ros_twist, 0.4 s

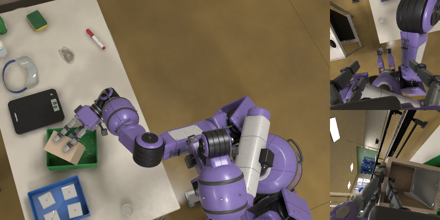R 708 -366 243, 90 39 -19, -15 -13 -98, 9. L 334 -53 521, 0 0 -100, 0 -100 0, 128. Camera 678 153 1745, -24 -32 -92, -92 37 11

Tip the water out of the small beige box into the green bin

right_twist: {linear: {x: -0.006, y: -0.057, z: -0.002}, angular: {x: 0.51, y: -0.12, z: -0.02}}
right_gripper: {position: 0.000}
left_twist: {linear: {x: 0.000, y: 0.000, z: 0.000}, angular: {x: 0.00, y: 0.00, z: 0.00}}
left_gripper: {position: 0.128}
